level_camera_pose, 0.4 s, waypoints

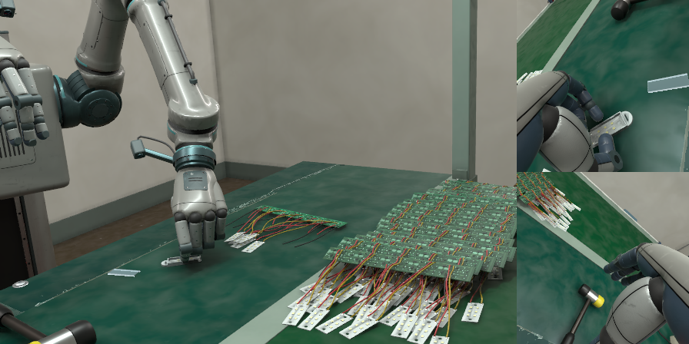R -301 101 690, 0 100 0, 77 0 -64, 93, tips 15 -10 122, 21 103 119, 4 105 123, -13 105 119, -28 101 98. L -132 329 802, -11 99 -3, -17 1 98, 4, tips 17 -31 104, 18 -64 105, 7 -35 81, -8 -30 73, -18 -31 66. Camera 331, -2 25 97, 100 8 0
R425525422500600500577500436093t500500500i500500500m500500500r500500500l500500500 L467582450489599497483501598004t500500500i500500500m500500500r500500500l500500500

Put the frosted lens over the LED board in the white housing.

L467582450489599497483501598005i499500501m499498505r500498505l500499504
